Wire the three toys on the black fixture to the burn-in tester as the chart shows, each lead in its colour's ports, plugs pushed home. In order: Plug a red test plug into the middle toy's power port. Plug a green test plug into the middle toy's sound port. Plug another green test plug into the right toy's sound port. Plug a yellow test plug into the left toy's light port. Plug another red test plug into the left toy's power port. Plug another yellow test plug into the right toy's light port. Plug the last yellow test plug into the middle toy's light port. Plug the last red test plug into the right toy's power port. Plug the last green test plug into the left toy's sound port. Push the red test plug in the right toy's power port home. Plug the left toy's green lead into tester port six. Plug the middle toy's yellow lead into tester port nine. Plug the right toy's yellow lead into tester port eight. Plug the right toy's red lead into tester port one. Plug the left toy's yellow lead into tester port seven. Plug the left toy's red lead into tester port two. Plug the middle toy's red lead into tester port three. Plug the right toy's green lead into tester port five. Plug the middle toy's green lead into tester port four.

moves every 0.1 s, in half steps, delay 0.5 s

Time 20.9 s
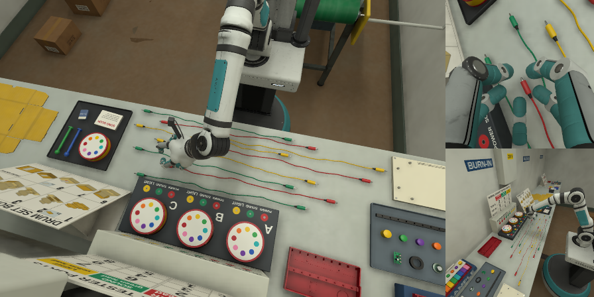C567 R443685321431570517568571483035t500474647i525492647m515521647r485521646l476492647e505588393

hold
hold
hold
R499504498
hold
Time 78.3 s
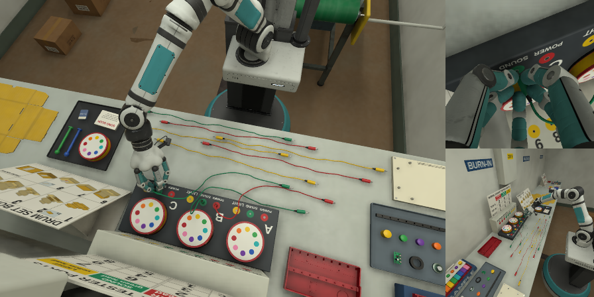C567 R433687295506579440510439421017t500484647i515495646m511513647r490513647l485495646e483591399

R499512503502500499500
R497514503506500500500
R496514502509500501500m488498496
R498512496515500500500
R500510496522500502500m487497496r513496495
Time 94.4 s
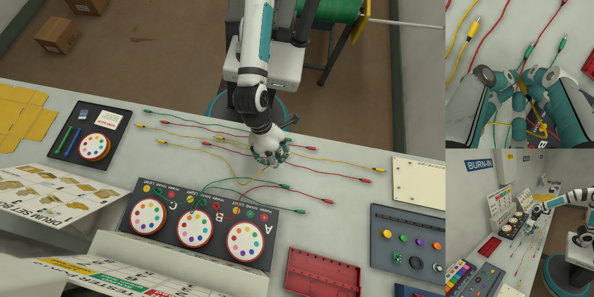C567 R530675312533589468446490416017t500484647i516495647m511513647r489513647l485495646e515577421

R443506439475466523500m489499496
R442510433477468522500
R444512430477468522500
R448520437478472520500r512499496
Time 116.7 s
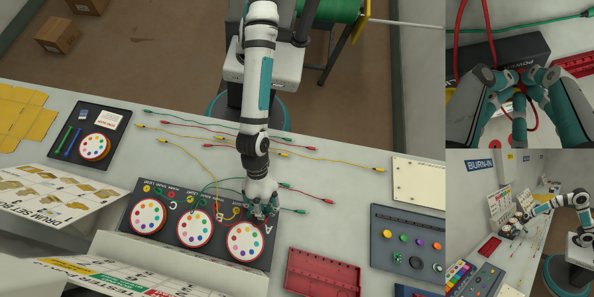C567 R522688274516580443529441425017t500484646i515495646m510513647r490513647l485495646e514586395

hold
Rr518496492
hold
R494514500
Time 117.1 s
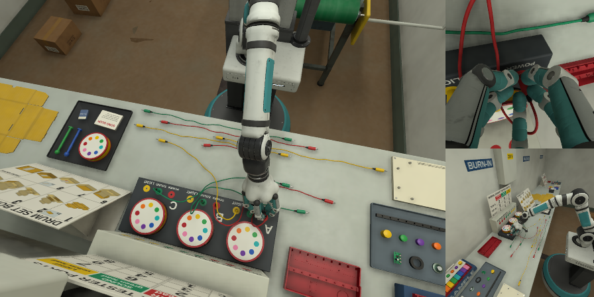C567 R522688274514584448530447421018t500484646i515495646m510514647r490514647l485495646e514587394

R494516500m482495491r518495492
R494520500
R494520500
R494520500m481494491
R494520502m481493491
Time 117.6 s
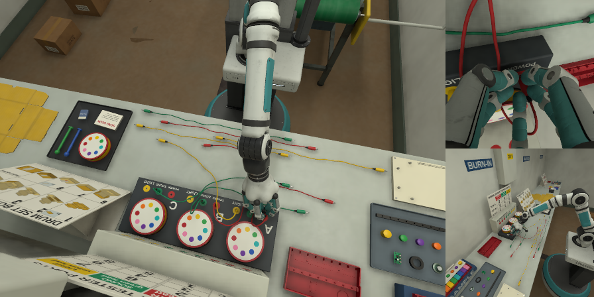C567 R521688274514585448530447421018t500484646i515495646m510514647r490514647l485495646e514587394

R494520502r519495491
hold
R494518500m481492490
Rr519494491
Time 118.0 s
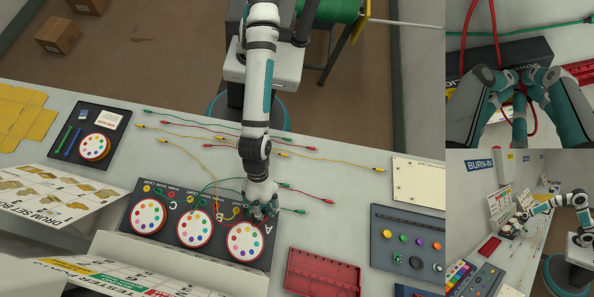C567 R521689274514584448530446421018t500484646i515495646m510515647r490514647l485495646e514587393

Rm481491490
hold
Rm480491490
R494518502
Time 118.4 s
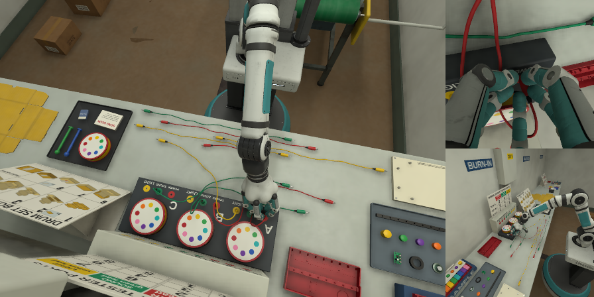C567 R521690274514584448530447421018t500484646i515495646m510515647r490514647l485495646e514587393

Rm480490489
R497502497t500496500i504499500m483494490r517497491l496499500
R496502495509502501500t500492500i507497500m485497490r514501491l493498500
R494502491516502502500t500491500i509497500m487501491r512505492l491497500
R495500489520504502500t500492500m488502492r512506493
R498498486523506504500t500493501m489503493r511507495
R501496482523506504500t500494502m489503495r510507497
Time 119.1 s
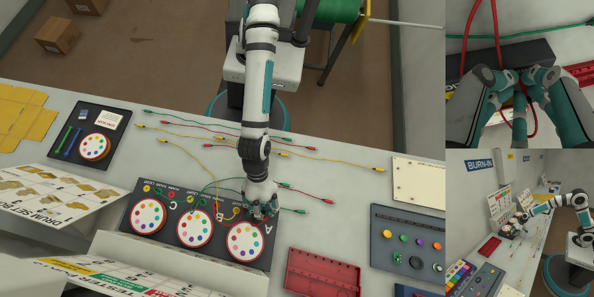C567 R521690274514584448530446421018t500484646i515495646m510515647r490514647l485495646e514587393

R502494480522506502500t500495502m489503496r509507498
R504492477518504501500m489504498r508508500
R502494480510504503500t500500501m490506499r507509501
Rt500502500m491507500r506509502
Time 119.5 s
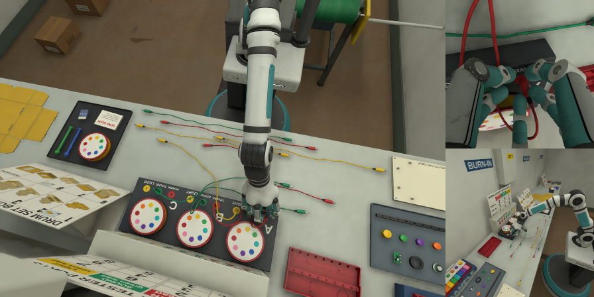C567 R521690273512589457529455416024t500478645i523493646m511516644r489516643l477493646e514589390

R498504496502500499500m503503503r502505502
Rm507501503r501503502
Rm508500503r500502502
Rt500504499i498501500m505498502r493496502l502501500
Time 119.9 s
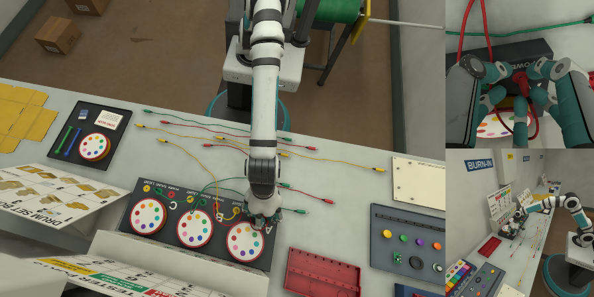C567 R522689271509596472527471408029t500471647i525492646m512515642r490517641l475492646e515594382

Rt500506499i496501500m501496501r493492501l504501500
Rt500505500r495491501l504501500
Rt500504500i496501500m498496500l504501500
Rt500504500i496501500m498496500r501495500l504501500
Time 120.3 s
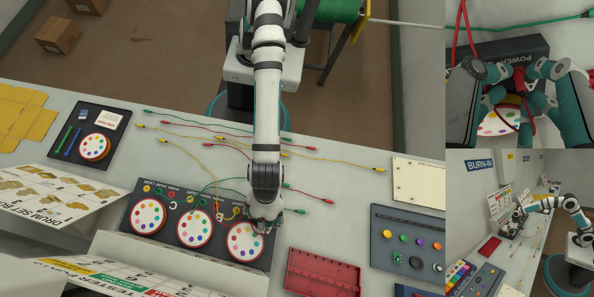C567 R522688270508596474526472408035t500473647i525492646m509522644r494526645l475492646e515595381

Rt500505500i496501500m498496500r503495500l504501500
Rt500504500i496501500m497496500l505502500
Rt500504500i495502500m497496500r503496500l505502500
Rt500505500m497496500r503496500l505502500
